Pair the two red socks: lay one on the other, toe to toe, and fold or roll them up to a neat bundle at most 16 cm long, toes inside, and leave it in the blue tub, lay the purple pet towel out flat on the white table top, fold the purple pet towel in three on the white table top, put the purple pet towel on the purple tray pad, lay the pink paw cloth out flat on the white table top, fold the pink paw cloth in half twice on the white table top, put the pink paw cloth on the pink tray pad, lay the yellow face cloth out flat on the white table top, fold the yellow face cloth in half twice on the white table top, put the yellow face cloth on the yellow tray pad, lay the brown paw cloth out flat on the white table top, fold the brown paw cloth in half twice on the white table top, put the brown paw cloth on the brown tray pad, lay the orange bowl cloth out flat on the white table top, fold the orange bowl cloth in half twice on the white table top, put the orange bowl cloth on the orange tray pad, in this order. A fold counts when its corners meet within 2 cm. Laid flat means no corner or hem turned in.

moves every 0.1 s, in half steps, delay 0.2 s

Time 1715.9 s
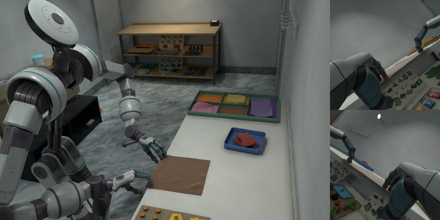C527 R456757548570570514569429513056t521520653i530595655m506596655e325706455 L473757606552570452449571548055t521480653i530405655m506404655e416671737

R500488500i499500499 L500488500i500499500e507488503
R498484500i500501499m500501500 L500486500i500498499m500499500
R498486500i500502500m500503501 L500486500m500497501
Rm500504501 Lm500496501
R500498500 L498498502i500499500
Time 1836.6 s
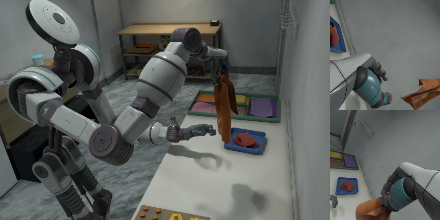C527 R548612535519598511585479547000t522550652i528569654m505566653e448634457 L538700578524463410403500474036t521471653i530414655m506414654e398734667

hold
hold
hold
hold
hold
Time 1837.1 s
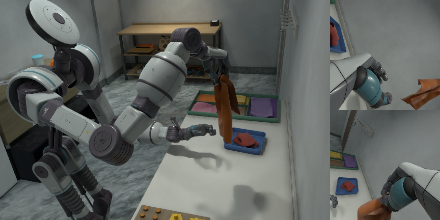C527 R548612535519598511585479547000t522550652i528569654m505566653e448634457 L538700578524463410403500474036t521471653i530414655m506414654e398734667

hold
hold
hold
hold
hold
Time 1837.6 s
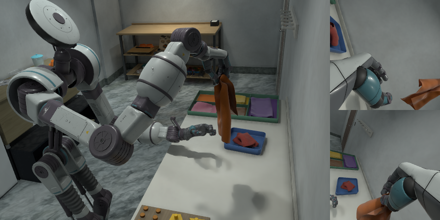C527 R548612535519598511585479547000t522550652i528569654m505566653e448634457 L538700578524463410403500474036t521471653i530414655m506414654e398734667

hold
hold
hold
hold
hold
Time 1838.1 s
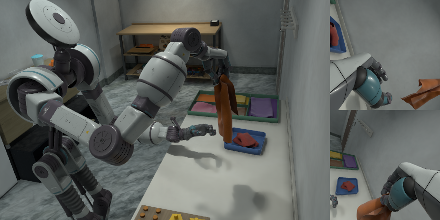C527 R548612535519598511585479547000t522550652i528569654m505566653e448634457 L538700578524463410403500474036t521471653i530414655m506414654e398734667

hold
hold
hold
hold
hold
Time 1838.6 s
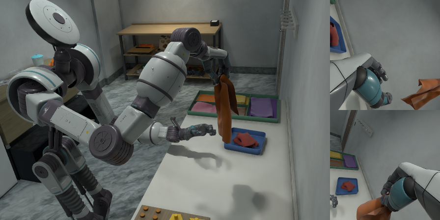C527 R548612535519598511585479547000t522550652i528569654m505566653e448634457 L538700578524463410403500474036t521471653i530414655m506414654e398734667

hold
hold
hold
hold
L504496489
